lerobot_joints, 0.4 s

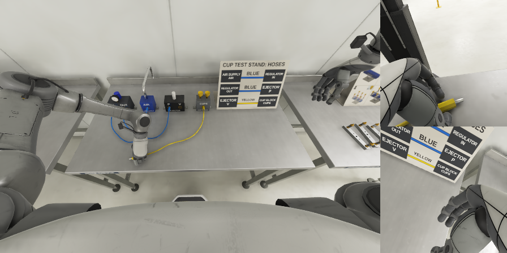R joints 54 100 -54 90 -79 83 -160, 479 -520 1165, -50 13 -86, 83 -21 -52, 43, tips 14 21 134, 25 80 135, 7 80 135, -11 81 131. L joints 71 50 -114 93 -72 72 70, 380 286 843, -3 40 -92, 96 27 8, 14, tips 16 -28 122, 18 -71 122, 7 -47 80, -11 -43 71. Torso joints 818. Base. Camera 126 -4 1505, 57 -1 -82, -2 -100 0
{"right_j1.pos": 54.4, "right_j2.pos": 100.1, "right_j3.pos": -54.2, "right_j4.pos": 90.0, "right_j5.pos": -78.8, "right_j6.pos": 82.8, "right_j7.pos": -160.2, "right_grip.pos": 41, "right_thumb_x.pos": 13.8, "right_thumb_y.pos": 21.2, "right_thumb_z.pos": 134.0, "right_index_x.pos": 25.3, "right_index_y.pos": 79.8, "right_index_z.pos": 135.3, "right_middle_x.pos": 6.7, "right_middle_y.pos": 80.2, "right_middle_z.pos": 134.9, "right_ring_x.pos": -11.2, "right_ring_y.pos": 80.6, "right_ring_z.pos": 131.0, "left_j1.pos": 71.4, "left_j2.pos": 50.5, "left_j3.pos": -113.9, "left_j4.pos": 92.9, "left_j5.pos": -72.0, "left_j6.pos": 72.2, "left_j7.pos": 70.4, "left_grip.pos": 14, "left_thumb_x.pos": 16.1, "left_thumb_y.pos": -28.5, "left_thumb_z.pos": 121.7, "left_index_x.pos": 18.1, "left_index_y.pos": -71.1, "left_index_z.pos": 121.9, "left_middle_x.pos": 7.0, "left_middle_y.pos": -47.2, "left_middle_z.pos": 80.3, "left_ring_x.pos": -10.7, "left_ring_y.pos": -43.0, "left_ring_z.pos": 70.9, "t1.pos": 818.2, "forward.pos": 0.0, "left.pos": 0.0, "turn_left.pos": 0.0}

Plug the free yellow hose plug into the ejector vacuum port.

{"right_j1.pos": 54.5, "right_j2.pos": 100.1, "right_j3.pos": -54.2, "right_j4.pos": 89.9, "right_j5.pos": -78.8, "right_j6.pos": 82.9, "right_j7.pos": -160.2, "right_grip.pos": 41, "right_thumb_x.pos": 13.4, "right_thumb_y.pos": 20.9, "right_thumb_z.pos": 133.9, "right_index_x.pos": 25.3, "right_index_y.pos": 79.3, "right_index_z.pos": 135.4, "right_middle_x.pos": 6.8, "right_middle_y.pos": 79.5, "right_middle_z.pos": 135.0, "right_ring_x.pos": -11.1, "right_ring_y.pos": 80.0, "right_ring_z.pos": 131.3, "left_j1.pos": 71.3, "left_j2.pos": 50.4, "left_j3.pos": -114.0, "left_j4.pos": 92.6, "left_j5.pos": -72.3, "left_j6.pos": 72.0, "left_j7.pos": 70.4, "left_grip.pos": 7, "left_thumb_x.pos": 17.4, "left_thumb_y.pos": -35.2, "left_thumb_z.pos": 122.2, "left_index_x.pos": 18.4, "left_index_y.pos": -67.0, "left_index_z.pos": 123.6, "left_middle_x.pos": 7.0, "left_middle_y.pos": -47.4, "left_middle_z.pos": 80.0, "left_ring_x.pos": -10.8, "left_ring_y.pos": -43.0, "left_ring_z.pos": 71.0, "t1.pos": 818.0, "forward.pos": 0.0, "left.pos": 0.0, "turn_left.pos": 0.0}
